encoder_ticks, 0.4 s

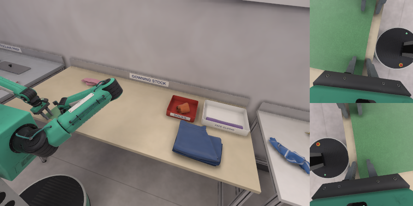R joints 113 29 -123 133 -103 45 16, 409 -45 20, 12 30 -95, 99 -2 12, 32. L joints 102 47 -114 136 -102 56 -2, 414 115 18, 12 -30 -95, -99 3 -13, 32. Torso joints 530. Base. Camera -243 -822 901, 76 17 -62, 27 -96 7
3331,2381,643,3560,880,2560,2229,32,3211,2583,752,3592,883,2686,2027,32,530,0,0,2048

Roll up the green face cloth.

3324,2381,641,3562,849,2562,2246,19,3205,2581,749,3593,858,2685,2035,17,530,0,0,2048
